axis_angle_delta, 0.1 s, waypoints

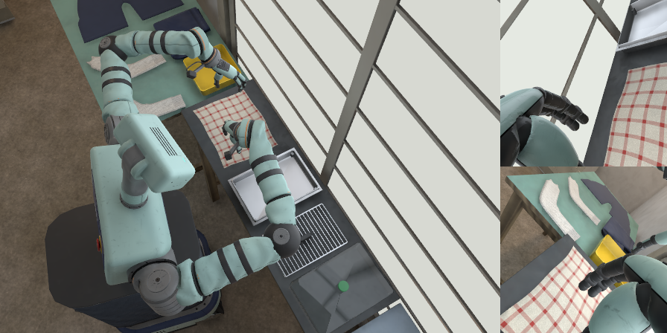R 395 175 138, 0 0 -100, -24 97 0, 63, tips 13 2 105, 18 77 106, 4 80 105. L 435 369 147, -1 0 -100, -90 43 1, 63, tips 13 -3 105, 18 -76 106, 4 -79 105. Base. Camera 270 -467 1308, 12 42 -90, 96 -28 -1

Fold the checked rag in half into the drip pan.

right position: -0.8 2.6 -2.0; rotation: 0.03 -0.25 0.97 1.5; gripper: 5.0; thumb: 0.0 0.5 0.0; index: 0.0 -0.4 0.0; middle: 0.0 -0.3 0.0
left position: 1.7 -1.3 -2.3; rotation: -0.06 -0.04 -1.00 8.6; gripper: 6.4; thumb: 0.0 0.2 -0.1; index: 0.0 -0.1 0.0; middle: 0.0 0.1 0.0
base: 0.0 0.1 0.0
